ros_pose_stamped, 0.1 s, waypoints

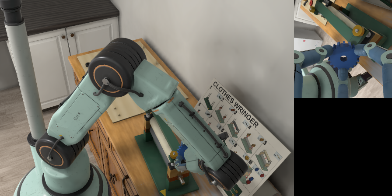R 333 -155 275, 8 76 -64, -7 -64 -77, 38, tips 0 -26 145, 24 14 145, -23 13 145. Base. Camera -51 -665 1061, 32 67 -67, 90 -43 1
pose: {position: {x: 0.3335, y: -0.1551, z: 0.2752}, orientation: {x: -0.905, y: 0.048, z: -0.020, w: 0.422}}
gripper: {position: 0.0380}
thumb: {thumb_x: 0.0000, thumb_y: -0.0260, thumb_z: 0.1453}
index: {index_x: 0.0244, index_y: 0.0142, index_z: 0.1453}
middle: {middle_x: -0.0231, middle_y: 0.0135, middle_z: 0.1449}
base: {forward: 0.0000, left: 0.0000, turn_left: 0.000}

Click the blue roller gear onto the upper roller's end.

pose: {position: {x: 0.3330, y: -0.1539, z: 0.2759}, orientation: {x: -0.905, y: 0.048, z: -0.020, w: 0.422}}
gripper: {position: 0.0234}
thumb: {thumb_x: 0.0000, thumb_y: 0.0010, thumb_z: 0.1314}
index: {index_x: -0.0092, index_y: -0.0052, index_z: 0.1242}
middle: {middle_x: 0.0096, middle_y: -0.0050, middle_z: 0.1239}
base: {forward: 0.0004, left: -0.0068, turn_left: -0.001}
